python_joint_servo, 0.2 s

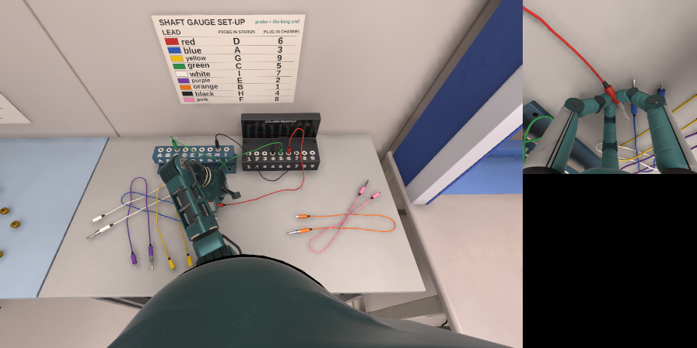R joints -17 23 85 -41 -102 -104, 509 60 899, 0 0 -100, -34 94 1, 5, tips 0 -6 151, 17 10 151, -5 3 151. Torso joints 752. Base. Camera 100 -14 1635, 55 -11 -83, -20 -98 0
arm.servo_j([-0.299, 0.396, 1.480, -0.709, -1.772, -1.809])
arm.gripper.move(0.005)
arm.move_thumb(0.000, -0.006, 0.151)
arm.move_index(0.017, 0.010, 0.151)
arm.move_middle(-0.005, 0.003, 0.151)
torso.move(0.752)
base.move(0.000, 0.000, 0.000)

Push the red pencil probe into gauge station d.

arm.servo_j([-0.308, 0.536, 1.240, -0.711, -1.826, -1.588])
arm.gripper.move(0.019)
arm.move_thumb(0.000, 0.016, 0.136)
arm.move_index(-0.012, -0.007, 0.131)
arm.move_middle(0.021, -0.012, 0.129)
